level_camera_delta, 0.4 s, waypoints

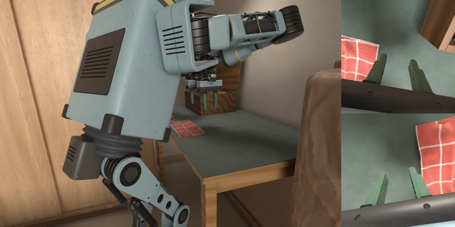R 179 186 847, 1 100 -7, -97 -1 -23, 42. L 137 188 1008, -1 100 0, 97 1 24, 42. Base. Camera 1073, -1 24 97, 100 6 0

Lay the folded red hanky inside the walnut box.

R450560451496499502500 L454561451499501502500 B500500500
